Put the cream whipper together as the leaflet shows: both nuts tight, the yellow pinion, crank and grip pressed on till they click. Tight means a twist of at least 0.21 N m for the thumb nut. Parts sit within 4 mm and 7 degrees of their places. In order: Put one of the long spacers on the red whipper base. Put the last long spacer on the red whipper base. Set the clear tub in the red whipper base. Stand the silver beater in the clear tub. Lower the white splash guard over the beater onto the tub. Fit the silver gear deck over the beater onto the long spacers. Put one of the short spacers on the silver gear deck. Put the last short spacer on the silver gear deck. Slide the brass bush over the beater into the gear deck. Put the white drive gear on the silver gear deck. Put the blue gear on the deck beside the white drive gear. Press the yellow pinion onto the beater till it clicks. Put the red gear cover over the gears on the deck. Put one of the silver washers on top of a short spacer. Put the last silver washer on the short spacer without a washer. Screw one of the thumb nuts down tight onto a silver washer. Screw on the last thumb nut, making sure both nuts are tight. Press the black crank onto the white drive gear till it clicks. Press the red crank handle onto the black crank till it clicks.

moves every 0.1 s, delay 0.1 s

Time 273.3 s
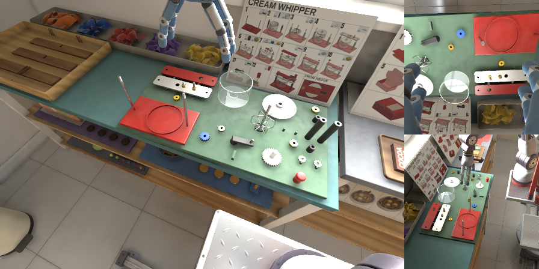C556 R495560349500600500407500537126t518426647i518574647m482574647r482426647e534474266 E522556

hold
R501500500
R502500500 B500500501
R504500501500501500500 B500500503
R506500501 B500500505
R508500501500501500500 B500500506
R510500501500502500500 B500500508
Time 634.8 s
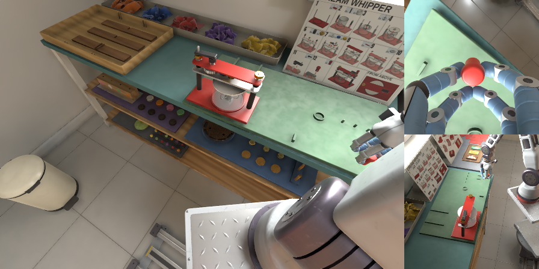C556 R615613314500600500402500480015t518486646i518518646m482507646r482496647e577470281 E495556

R464468525
R461474528
R459478529
R457481530
R456482530500501501500
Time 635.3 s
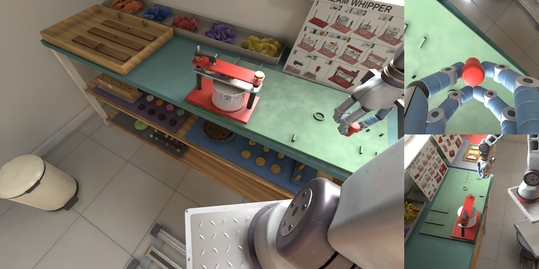C556 R596596327501600500402501480015t518486646i518518646m482507646r482496647e559464274 E495556

R456483530
R456484530
R456485530
R456485530
R456485530
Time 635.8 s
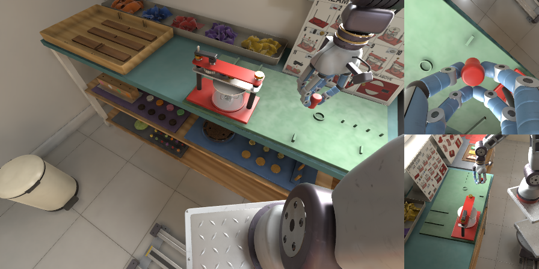C556 R572586343501600500402501481015t518486646i518518646m482507646r482496647e552464273 E495556

R456485530
R456484530
R456484531501501501500
R456484531
R457484530
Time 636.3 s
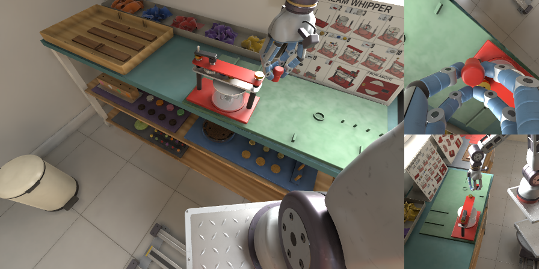C556 R548577360501600500402501482015t518486646i518518646m482507646r482496647e547465279 E495556

R457485530
R457485531
R457485531
R457485530
R456486530
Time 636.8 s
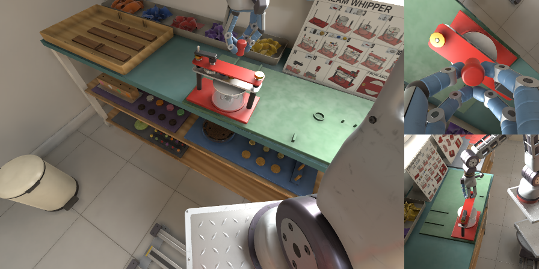C556 R525569376500600500402500482015t518486646i518518646m482507646r482496647e541468291 E495556

R456488530
R457494529
R461502527
R473513519501501501500
R486521511
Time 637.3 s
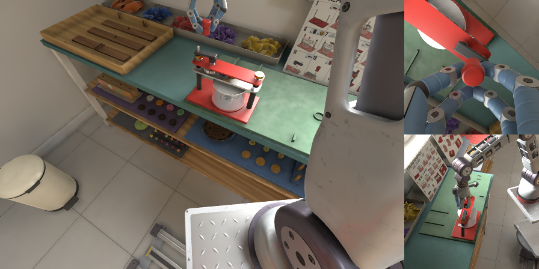C556 R501564392500600500402500482015t518486646i518518646m482507646r482496647e530476306 E495556

R494520504
R498515501
R501506500
R501502500
hold
